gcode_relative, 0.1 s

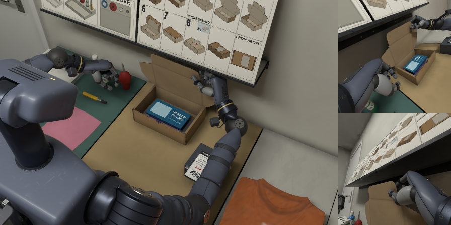R 651 -83 237, 20 96 -17, 56 3 83, 0, tips 25 44 121, 16 58 125, 7 45 62, -10 43 56, -22 42 51. L 543 202 152, 7 -40 -91, -82 49 -28, 3, tips 16 -34 123, 16 -59 124, 7 -43 72, -10 -40 65, -21 -39 59. Base. Camera -189 -483 1135, 56 34 -76, 50 -87 -2

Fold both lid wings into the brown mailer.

T1 G91 G1 X1.5 Y0.2 Z0.3 A0.0 B0.0 C0.0 S9.7
T1 M100 (thumb) -2.5 -5.8 1.1
T1 M100 (index) -0.1 4.5 0.2
T1 M100 (middle) 0.0 -0.5 2.7
T1 M100 (ring) 0.0 -0.7 2.6
T1 M100 (little) -0.3 -0.8 2.5
T2 G91 G1 X1.5 Y-5.2 Z4.5 A-3.4 B-0.1 C-1.2 S2.6
T2 M100 (thumb) 0.3 -1.4 0.5
T2 M100 (index) 0.7 1.3 0.5
